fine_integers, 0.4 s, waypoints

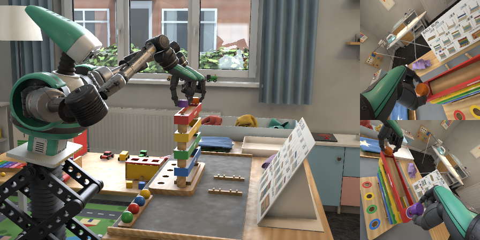R 526 -95 335, 0 0 -100, 82 57 0, 18, tips 15 24 124, 15 68 126, 7 45 63, -10 43 56, -22 42 51. L 536 184 308, 0 0 -100, -100 -9 0, 17, tips 13 -24 124, 17 -67 125, 7 -45 70, -10 -42 62, -22 -41 56. Base. Camera 731 -1541 549, -14 97 -19, 99 15 1
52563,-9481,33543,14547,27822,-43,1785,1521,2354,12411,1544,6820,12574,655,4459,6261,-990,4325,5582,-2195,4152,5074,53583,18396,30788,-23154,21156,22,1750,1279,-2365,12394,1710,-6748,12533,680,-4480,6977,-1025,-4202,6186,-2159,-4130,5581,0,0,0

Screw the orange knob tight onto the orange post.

52565,-9473,33580,14548,27823,-45,264,1535,3201,12269,1644,5923,12334,655,4461,6253,-1001,4349,5575,-2163,4151,5067,53589,18387,30768,-23014,21379,54,30,630,-4389,12141,2473,-4957,12060,677,-4487,6849,-1025,-4200,6195,-2105,-4137,5496,38,7,2
